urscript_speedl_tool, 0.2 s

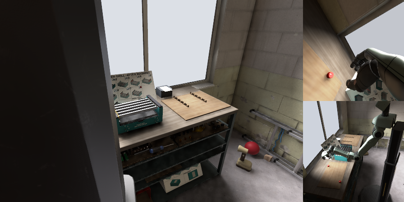R -482 464 944, 33 91 23, -58 0 82, 44, tips 20 25 148, 31 88 150, 8 88 150, -14 49 79. Base. Camera 633, 0 44 90, 100 1 0

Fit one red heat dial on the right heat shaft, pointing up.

speedl(in_tool([0.049, -0.001, 0.109, 0.00, 0.00, 0.00]), a=5)
rq_move(157)
set_thumb([0.000, 0.000, 0.000])
set_index([0.000, 0.000, 0.000])
set_middle([0.000, 0.000, 0.000])
set_ring([0.000, 0.000, 0.000])
set_base([0.000, 0.000, 0.00])
